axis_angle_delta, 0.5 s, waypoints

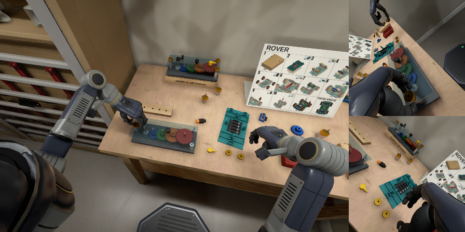R 399 -219 144, 0 0 -100, 97 26 0, 36, tips 15 21 124, 24 72 126, 6 72 125, -10 40 66, -21 39 59. L 437 258 85, 0 0 -100, 0 100 0, 30, tips 15 -24 125, 24 -69 125, 6 -69 125, -10 -40 66, -22 -39 60. Base. Head 12 55. Camera 104 16 685, 56 12 -82, 21 -98 0

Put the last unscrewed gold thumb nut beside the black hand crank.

right position: 0.0 0.0 0.0; thumb: 0.0 -0.1 0.0; index: 0.0 0.0 0.0; ring: 0.0 0.0 0.0; little: 0.0 0.0 0.0
left position: -0.1 0.0 0.0; gripper: 1.8; thumb: 0.0 -0.7 0.0; index: 0.0 0.5 0.0; middle: 0.0 0.5 0.0; ring: 0.0 0.0 0.0; little: 0.0 0.0 -0.1
head: -0.1 -0.1
